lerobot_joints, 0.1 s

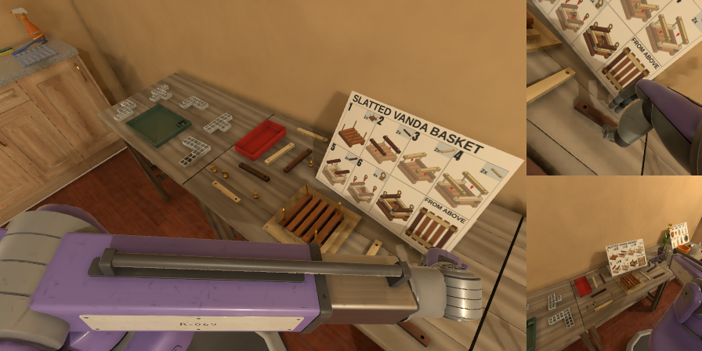R joints 55 72 108 37 -53 -70, 484 -448 816, 1 0 -100, 100 -5 1, 32, tips 15 24 122, 23 71 123, 6 71 122, -8 32 78, -18 32 70. Torso joints 697. Base. Camera 118 -342 1485, 51 45 -73, 54 -83 -14
{"j1.pos": 55.0, "j2.pos": 72.1, "j3.pos": 108.1, "j4.pos": 36.9, "j5.pos": -53.4, "j6.pos": -69.7, "grip.pos": 35, "thumb_x.pos": 15.0, "thumb_y.pos": 23.9, "thumb_z.pos": 121.9, "index_x.pos": 23.3, "index_y.pos": 71.2, "index_z.pos": 122.8, "middle_x.pos": 6.2, "middle_y.pos": 70.9, "middle_z.pos": 122.4, "ring_x.pos": -8.4, "ring_y.pos": 31.7, "ring_z.pos": 78.5, "little_x.pos": -18.2, "little_y.pos": 32.2, "little_z.pos": 70.5, "t1.pos": 696.9, "forward.pos": 0.0, "left.pos": 0.0, "turn_left.pos": 0.0}

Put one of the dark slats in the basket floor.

{"j1.pos": 55.1, "j2.pos": 70.5, "j3.pos": 113.8, "j4.pos": 37.6, "j5.pos": -52.2, "j6.pos": -71.1, "grip.pos": 27, "thumb_x.pos": 15.0, "thumb_y.pos": 27.7, "thumb_z.pos": 121.9, "index_x.pos": 23.3, "index_y.pos": 68.2, "index_z.pos": 122.7, "middle_x.pos": 6.2, "middle_y.pos": 66.9, "middle_z.pos": 122.3, "ring_x.pos": -8.4, "ring_y.pos": 31.6, "ring_z.pos": 78.2, "little_x.pos": -17.9, "little_y.pos": 32.5, "little_z.pos": 70.5, "t1.pos": 697.0, "forward.pos": 0.0, "left.pos": 0.0, "turn_left.pos": 0.0}
